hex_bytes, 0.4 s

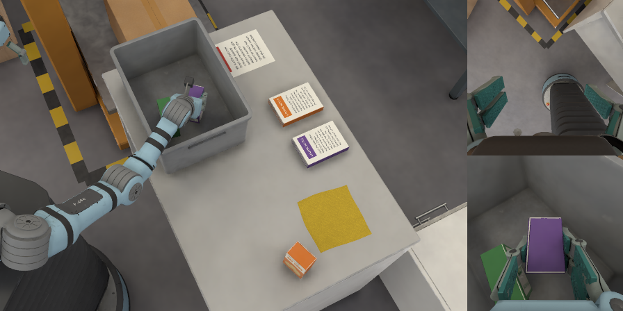R -86 1427 849, 16 74 65, 97 0 -23, 44. L -633 1324 922, 0 100 0, 95 0 -32, 120. Camera 2281, 2 91 42, 100 -2 0

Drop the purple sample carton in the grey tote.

7657FB8A380A8037FD6D2800800800800800800001
